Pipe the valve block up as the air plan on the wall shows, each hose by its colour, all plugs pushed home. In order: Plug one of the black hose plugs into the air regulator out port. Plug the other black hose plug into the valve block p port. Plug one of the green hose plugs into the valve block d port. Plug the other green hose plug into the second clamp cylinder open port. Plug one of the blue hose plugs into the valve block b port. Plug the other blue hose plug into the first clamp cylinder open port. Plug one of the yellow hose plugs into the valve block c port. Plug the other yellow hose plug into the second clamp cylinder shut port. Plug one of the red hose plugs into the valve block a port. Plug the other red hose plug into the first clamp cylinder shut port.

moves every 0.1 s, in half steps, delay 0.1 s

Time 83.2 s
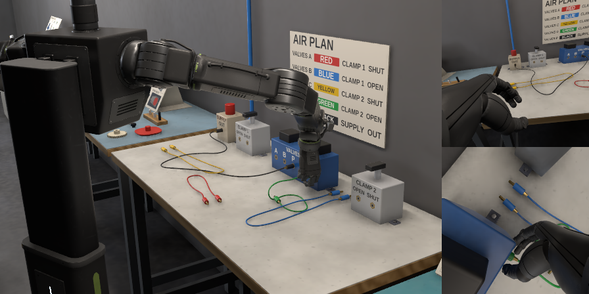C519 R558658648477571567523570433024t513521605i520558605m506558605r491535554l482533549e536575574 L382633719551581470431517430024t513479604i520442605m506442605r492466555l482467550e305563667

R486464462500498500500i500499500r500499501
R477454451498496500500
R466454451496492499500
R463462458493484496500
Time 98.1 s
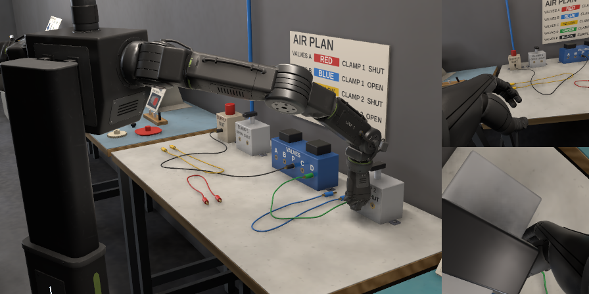C519 R583658601479572567516570430015t513526604i521554606m505554605r492534553l482533547e534569554 L382633718551581470431517430024t513479604i520442605m506442605r492466555l482467550e305564667

Rr500500502l500500501
Rt500498500i499501500m500501500
Rl500500501
R496490491499500498500r500500501l500500501
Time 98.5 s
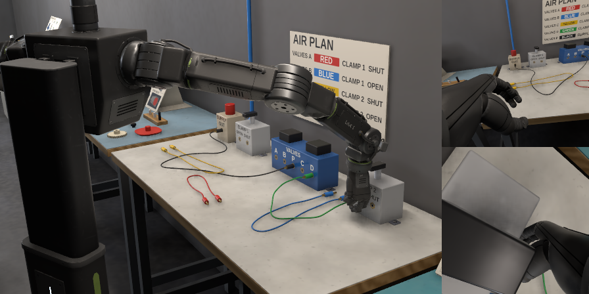C519 R583658601479572567516570430025t513520604i520558605m505558605r492534555l482533548e534569554 L382633718551581470431517430024t513479604i520442605m506442605r492466555l482467550e305564667

R494474474497498493500l500500501
R487462458495498485500l500500501
R478460452495496476500
R467464457495492468500
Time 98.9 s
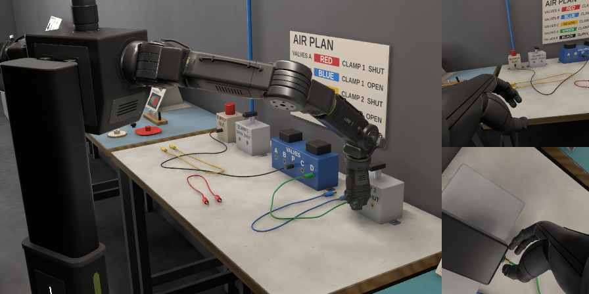C519 R581654595484575564522566429025t513520604i520558606m505558605r492534555l482533550e532564545 L382633718551581470431517430024t513479604i520442605m506442605r492466555l482467550e305564667

R457472465497490462500
R449476472499486459500
R441482478502482457500
R436486483505478460500
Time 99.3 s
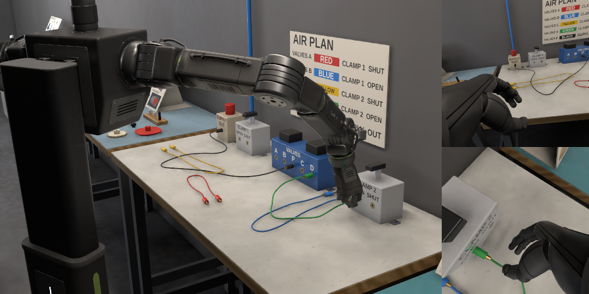C519 R574650590497578562542557430024t513520604i520558606m505558605r492534555l482533550e526559532 L382633718551581470431517430024t513479604i520442605m506442605r492466555l482467550e305564667

R433490486508472465500
R433492488507466471500
R434494491506460477500
R436496493504456482500e471488464
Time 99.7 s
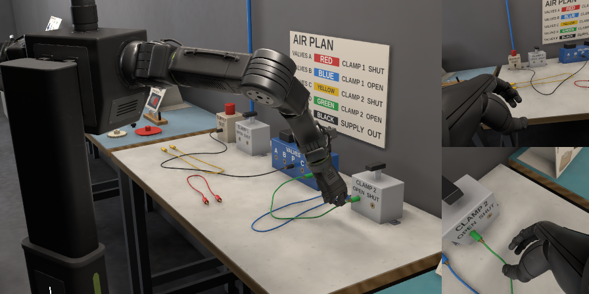C519 R564648588500576565564550441024t513520604i520558606m505558605r492534555l482533550e520555524 L382633718551581470431517430024t513479604i520442605m506442605r492466555l482467550e305564667

R438496494501454486500e471490466
R440498494500454490500
R439498496500454490500
R440500494502452490500
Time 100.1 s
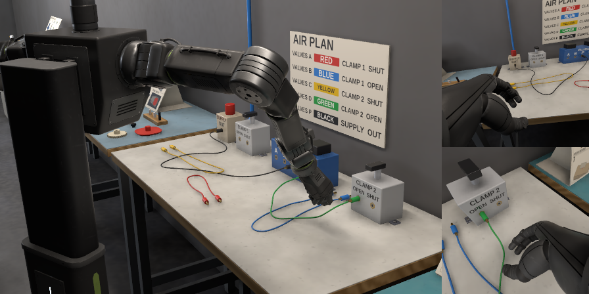C519 R553648587489577563580544460024t513520604i520558606m505558605r492534555l482533550e515554519 L382633718551581470431517430024t513479604i520442605m506442605r492466555l482467550e305563667

R442502494502452490500
R442502494504452493500
R441504496504452493500
R443506497502452492500
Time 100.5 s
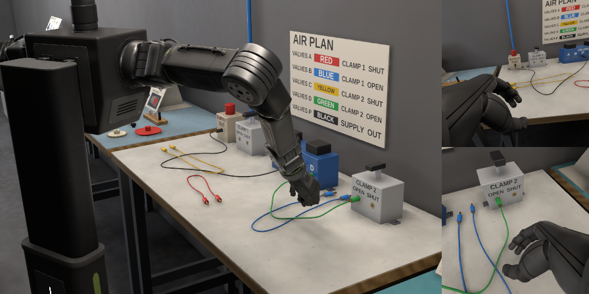C519 R543648587476577560590540485024t513520604i520558606m505558605r492534555l482533550e512552517 L382633718551581470431517430024t513479604i520442605m506442605r492466555l482467550e305563667

R443508497500454492500
R445508497498454491500
R449508498494454490500
R453510499491456488500
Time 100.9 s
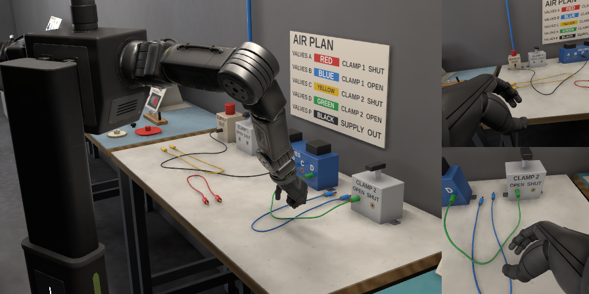C519 R534650586465579551593535509024t513520604i520558606m505558605r492534555l482533550e511551516 L382633718551581470431517430024t513479604i520442605m506442605r492466555l482467550e305563667

R454512502487458485500
R456514502484460482500
R461516501480462479500
R463516501479464477500
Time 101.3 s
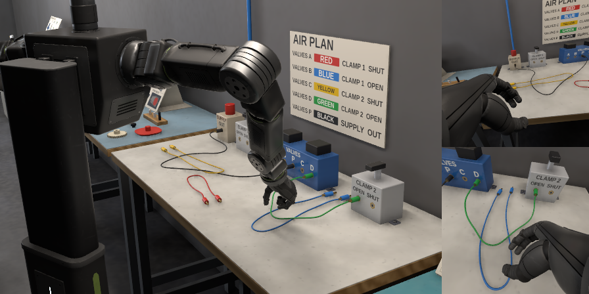C519 R526652586464586535592527528024t513520604i520558606m505558605r492534555l482533550e512551517 L382633718551581470431517430024t513479604i520442605m506442605r492466555l482467550e305563667

R465518502477466474500
R465518502478468472500
R467518502478470470500
R469518501479472466500
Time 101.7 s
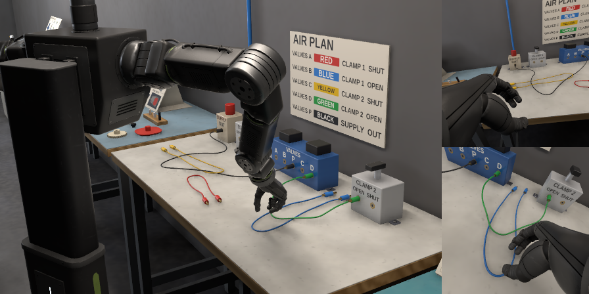C519 R521656586473595517589518542024t513520604i520558606m505558605r492534555l482533550e515553520 L382633718551581470431517430024t513479604i520442605m506442605r492466555l482467550e305563667

R471518501482474465500e535524535
R471520501484474465500e541526543
R471520501484474463500e540532548
R473516502488478471500
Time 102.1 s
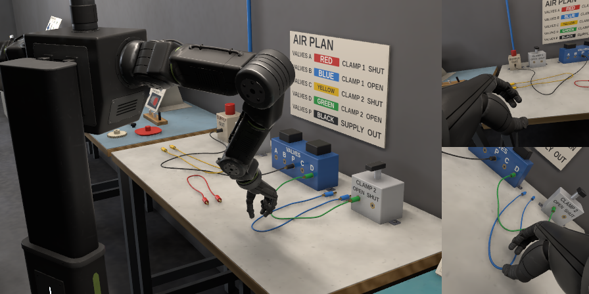C519 R517659586492600504584505555024t513520604i520558606m505558605r492534555l482533550e521558526 L382633718551581470431517430024t513479604i520442605m506442605r492466555l482467550e305563667

hold
R492504498496494491500
hold
R499500498
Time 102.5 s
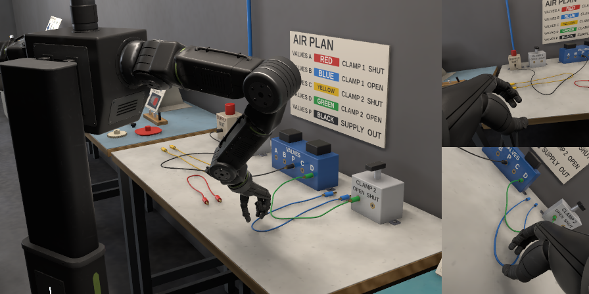C519 R515660586500600500581500559024t513520604i520558606m505558605r492534555l482533550e523560529 L382633718551581470431517430024t513479604i520442605m506442605r492466555l482467550e305563667

hold
hold
R500518500t500503500i500497500m500498500
R500534500m500499500
R500542500t501509498i499495499m500496499r500500499l501500499
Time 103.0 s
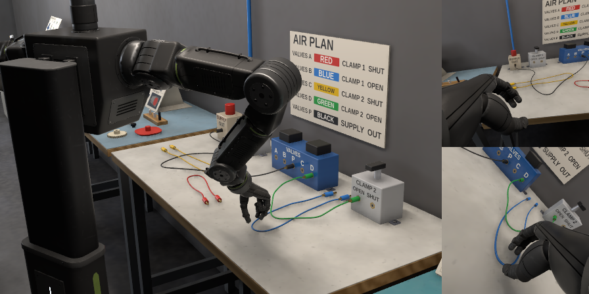C519 R515663586500600500581500559021t513522604i520555606m505557605r492534555l482533550e525562531 L382633718551581470431517430024t513479604i520442605m506442605r492466555l482467550e305563667

R500536500t500501500i500498500m500499500r500499500l501500500
R500522500t500506498i499496499m500497499r500500499
Rt499498501i500501500m500500501r500500501
R499504498i500502500
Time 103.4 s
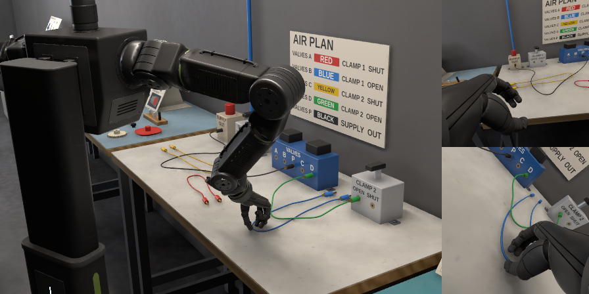C519 R515667586500600500581500559013t513527603i519552605m505554604r492534555l483533549e526566535 L382633718551581470431517430024t513479604i520442605m506442605r492466555l482467550e305563667

hold
hold
Rt500499500
hold
hold
R500500498
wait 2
Rt500505500i500496500m500495500
hold
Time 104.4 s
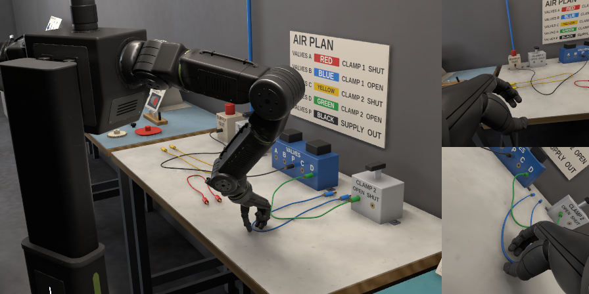C519 R515667586500600500581500559016t512525604i520554605m505554605r492534556l483533550e526566535 L382633718551581470431517430024t513479604i520442605m506442605r492466555l482467550e305563667

Rt500505500i500495500m500495500
Rt500505500i500495500m500495500
Rt500505500i500495500m500495500
Rt500505500i500495500m500494500
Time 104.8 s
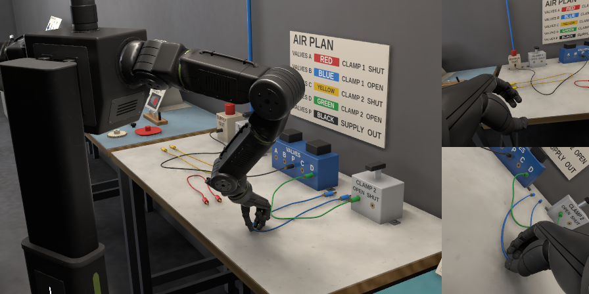C519 R515667586500600500581500559004t512531605i520547605m505547606r492534556l483533550e526566535 L382633718551581470431517430024t513479604i520442605m506442605r492466555l482467550e305563667

Rt500505500i500495500m500495500
Rt500506500i500495500m500494500
Rt500507499i500494498m500494499
Rt500509499i500494498
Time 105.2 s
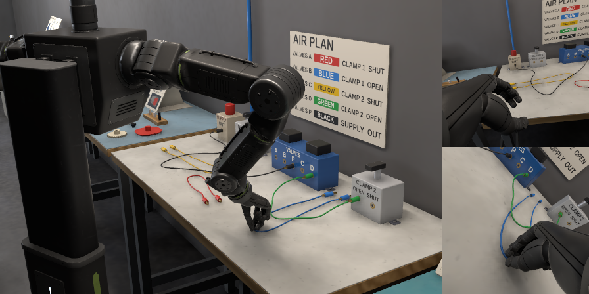C519 R515667586500600500581500559000t513533606i520543606m505542606r492534556l483533550e526566535 L382633718551581470431517430024t513479604i520442605m506442605r492466555l482467550e305563667

R500502498t500509497i499496499m500496498r500500499
Rt501514495i498496498m499494496r500500498l500500499
Rt501519493i497493497m499491495r500500497l500500498
Rt501518494
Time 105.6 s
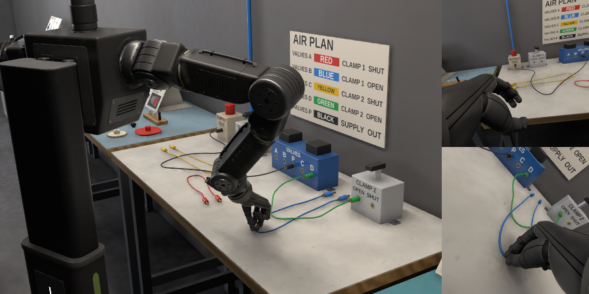C519 R515667586500600500581500559000t513535606i520540605m506542606r492534554l482533549e526566535 L382633718551581470431517430024t513479604i520442605m506442605r492466555l482467550e305563667

Rr500500498l500500498
Rr500500498l500500498
R498502491r500500498
R497502477r500500498l500500498
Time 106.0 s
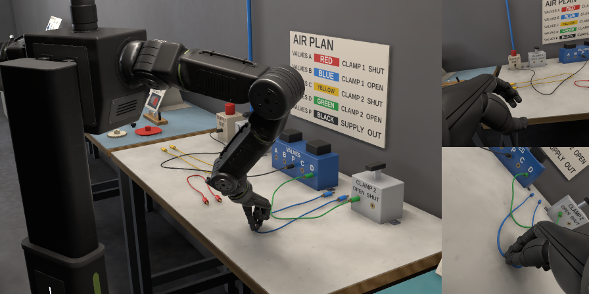C519 R515667586500600500581500559000t513535606i520539604m507542606r492534551l482533546e526565534 L382633718551581470431517430024t513479604i520442605m506442605r492466555l482467550e305563667

R497502462r500500498
R497502450r500500498l500501498
R497502444500496500500r500501498
R496502437500492500500
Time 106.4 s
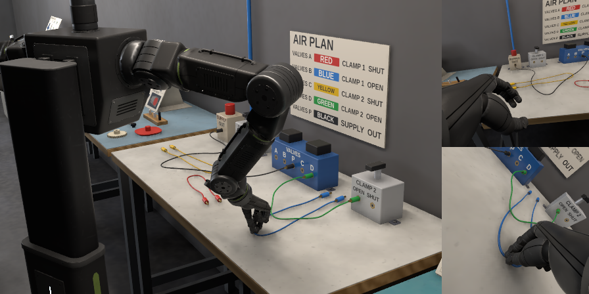C519 R514667579500600500580500560000t513535606i520539605m507542606r492534549l482534544e524563531 L382633719551581470431517430024t513479604i520442605m506442605r492466555l482467550e305563667

R496502431500488500500l500501499
R495502425500486500500r499501499e487470478 Le498500500
R496502423500484500500e490472481
R496502423500484502500
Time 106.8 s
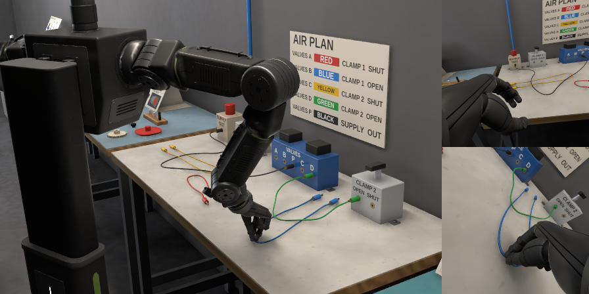C519 R514667568501600500575499566000t513535606i520539605m507542606r491535548l482535543e522558527 L382633718551581470431517430024t513479604i520442605m506442605r492466555l482467550e305563667

R496502423500484502500r500501499
R494502421500484502500
R494502421500484500500
R494502421500482500500t501517494
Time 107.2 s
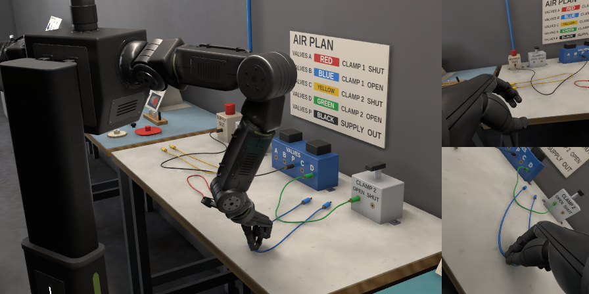C519 R513667556500600500569499572000t513535606i520539605m507542606r492536547l482535543e520555525 L382633718551581470431517430024t513479604i520442605m506442605r492466555l482467550e305564667

R495502435500486500500
R496502458
R499502479
hold
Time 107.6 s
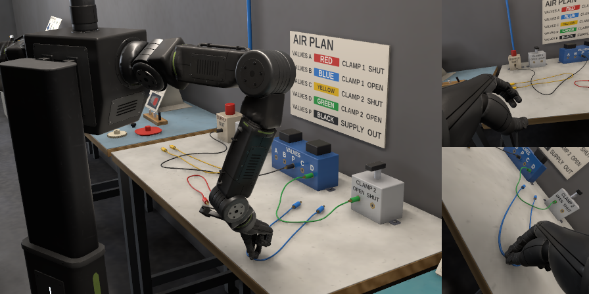C519 R512667548500600501564499577000t513535606i520539605m507542606r492536547l482535543e520554525 L382633718551581470431517430024t513479604i520442605m506442605r492466555l482467550e305564667

hold
hold
Rt501514495i498496498m498493496r500500501
Rt500503498i500505501m499501498r500499503l500500502
Rt499490499i501513501m499511499r500498507l501497504
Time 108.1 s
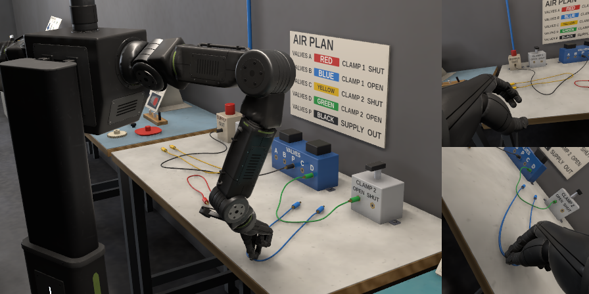C519 R512667548500600501564500577000t513535605i520541605m507543606r492535548l482535543e520553525 L382633718551581470431517430024t513479604i520442605m506442605r492466555l482467550e305564667

Rt500485499i500516501m500515499r500499505l501497505
Ri500517501m499514500l500499504
Ri499515500m499507500r500500502
Ri500505500m499502500l500500501
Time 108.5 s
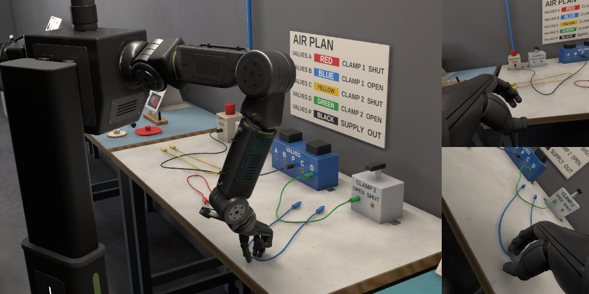C519 R512668548500600500564500577024t513521605i520559605m506558605r492534554l482533549e520554525 L382633718551581470431517430024t513479604i520442605m506442605r492466555l482467550e305564667

Ri500499500l500500501
R500486500499500498500r500500501e500488502
R500462500499504496500
R504440501498510489500
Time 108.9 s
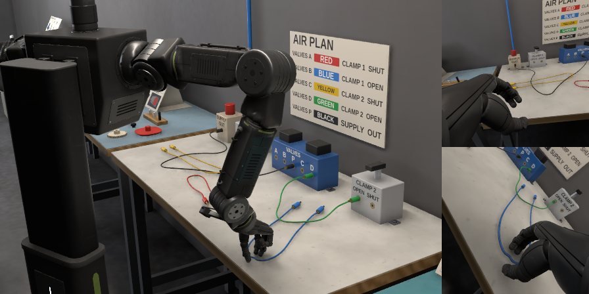C519 R512665548501600500565499576025t513520604i520558605m505558605r492534555l482533550e520552525 L382633718551581470431517430024t513479604i520442605m506442605r492466555l482467550e305564667

R509432506498516481500t500501500
R517438508498522473500
R526446512500526467500
R538458515504528464500
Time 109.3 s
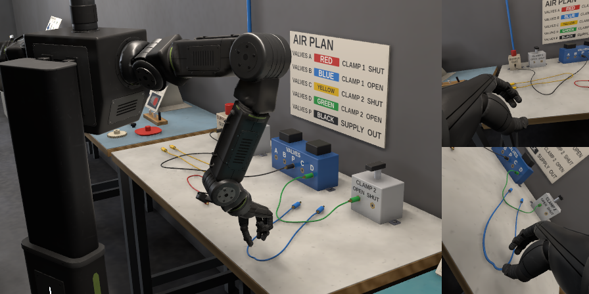C519 R515655549514599498572491569024t513521604i520558605m505558605r492534555l482533550e517544523 L382633718551581470431517430024t513479604i520442605m506442605r492466555l482467550e305564667

R551468520508530465500
R560478522512532468500
R568484526515534471500
R575488530520536476500
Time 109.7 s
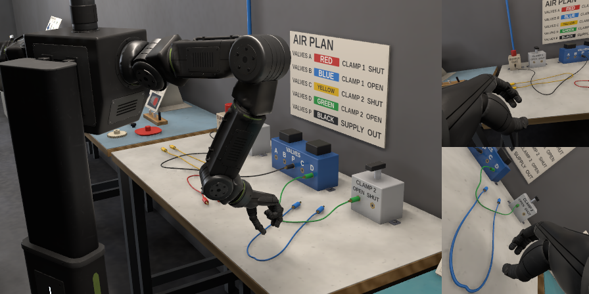C519 R525650552532595499580473554024t513521604i520558605m505558605r492534555l482533550e517547523 L382633718551581470431517430024t513479604i520442605m506442605r492466555l482467550e305564667

R583492532523538483500
R589494533525538489500
R593496534526540494500
R595496535527540498500
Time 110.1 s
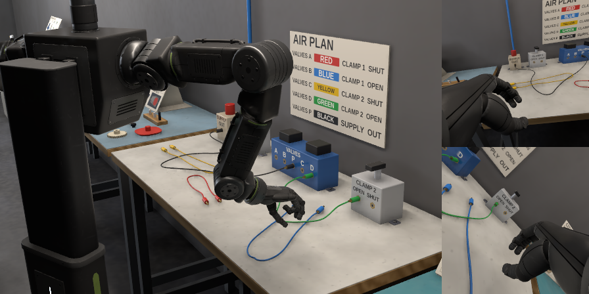C519 R539649558539592504587461531024t513521604i520558605m505558605r492534555l482533550e518550523 L382633718551581470431517430024t513479604i520442605m506442605r492466555l482467550e305564667

R596496537529540501500
R596496537528540503500
R596498537526542504500
R596498537525540508500
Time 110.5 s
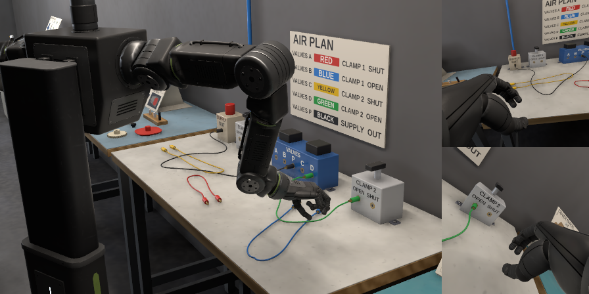C519 R555648564540591509592460504024t513521604i520558605m505558605r492534555l482533550e520552525 L382633718551581470431517430024t513479604i520442605m506442605r492466555l482467550e305564667

R596496537522540513500
R595496535520538519500
R589496533519536525500
R585496532515532530500
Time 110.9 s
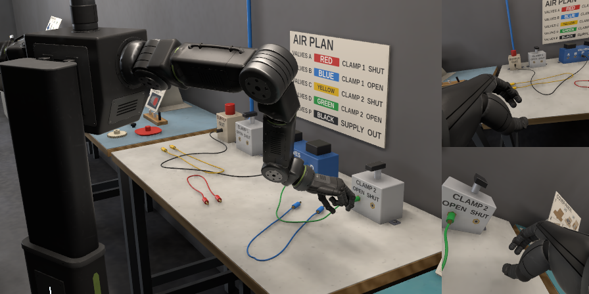C519 R571649570533594512593470479024t513521604i520558605m505558605r492534555l482533550e522555527 L382633718551581470431517430024t513479604i520442605m506442605r492466555l482467550e305564667

R579494529513530534500
R577494530510528537500
R576494528507526539500
R560494524507520532500
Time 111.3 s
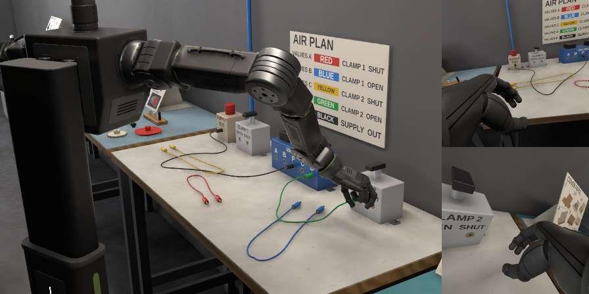C519 R584648574515598513592491462024t513521604i520558605m505558605r492534555l482533550e525557531 L382633718551581470431517430024t513479604i520442605m506442605r492466555l482467550e305564667

R535494517
R513496507502506509500
hold
R499498498
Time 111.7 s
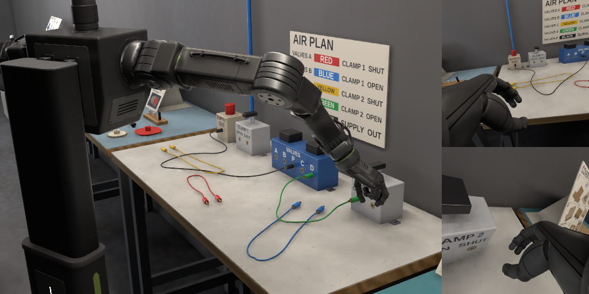C519 R588648577507599514590500457024t513521604i520558605m505558605r492534555l482533550e526559533 L382633718551581470431517430024t513479604i520442605m506442605r492466555l482467550e305564667

hold
hold
B502505498
B506514495
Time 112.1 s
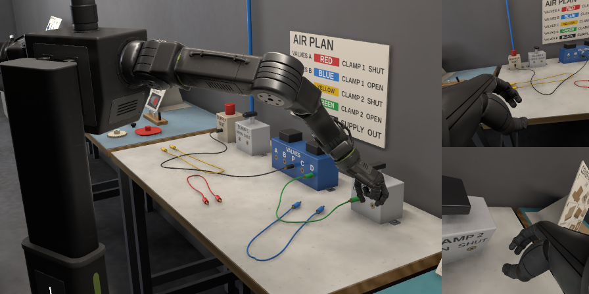C519 R588648576507599515590500457024t513521604i520558605m505558605r492534555l482533550e526559534 L382633719551581470430517430024t513479604i520442605m506442605r492466555l482467550e305564668

B510524491
B513533487
B516542484
B520549482
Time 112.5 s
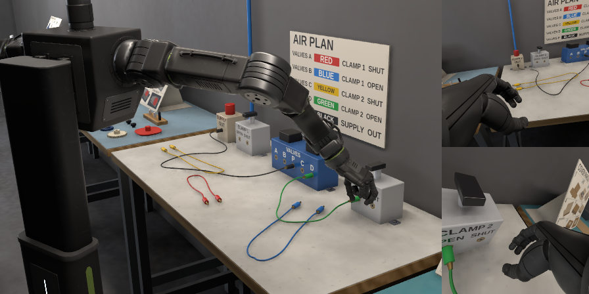C519 R579648582507599514588500453024t513521604i520558605m505558605r492534555l482533550e515559542 L379633732549581468428517433024t513479604i520442605m506442605r492466555l482467550e300564684

B523554480
B524558478
B525561477
B525561477
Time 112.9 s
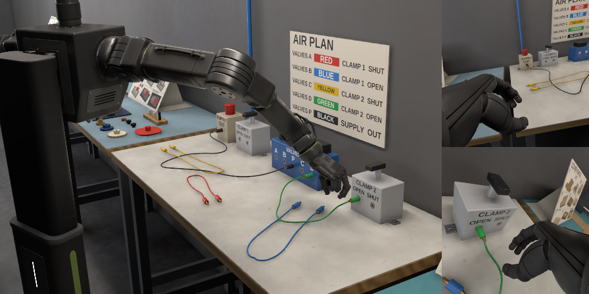C519 R564648594508599514585500448024t513521604i520558605m505558605r492534555l482533550e498559558 L374633757547581465424517438024t513479604i520442605m506442605r492466555l482467550e292564714

B525560477
B524559478
B523555479
B520549481
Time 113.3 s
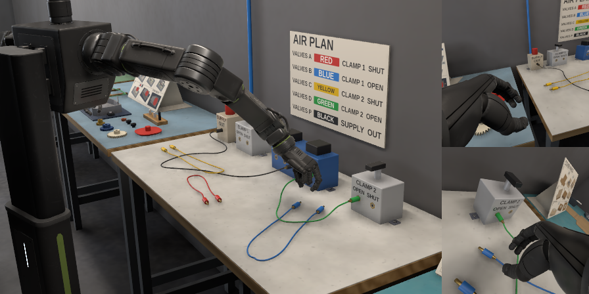C519 R549647608509599513581500442024t513521604i520558605m505558605r492534555l482533550e481559576 L370633783545581461420517443024t513479604i520442605m506442605r492466555l482467550e286564745

B517542484
B514534487
B510525491
B506515495
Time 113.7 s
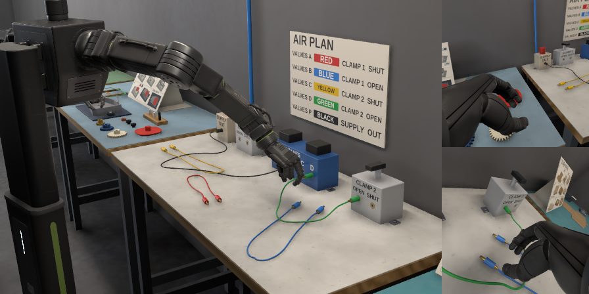C519 R541647616510599512579500439024t513521604i520558605m505558605r492534555l482533550e471559587 L369633799543580459417517446024t513479604i520442605m506442605r492466555l482467550e284563764

hold
hold
R501506494 B500500500
R506520493
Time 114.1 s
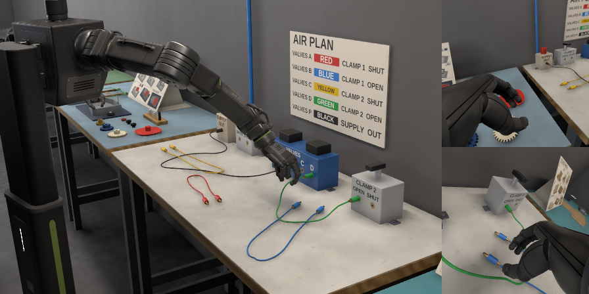C519 R541648616510599513579500438024t513521604i520558605m505558605r492534555l482533550e471559588 L370633799543581460417517447024t513479604i520442605m506442605r492466555l482467550e283564765

R510538494500502500500
R512550491
R515554487500502500500
R511540486
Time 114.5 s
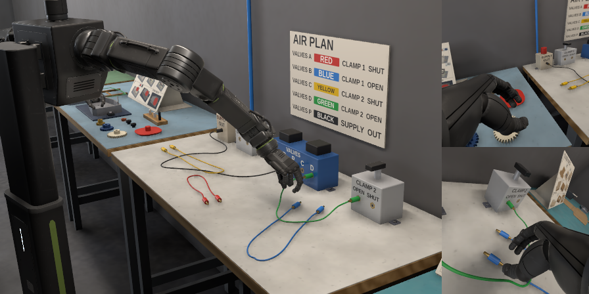C519 R543655615509599513578500438024t513521604i520558605m505558605r492534555l482533550e473563591 L369633800543581459417517447024t513479604i520442605m506442605r492466555l482467550e283564766

R506522491
hold
hold
hold
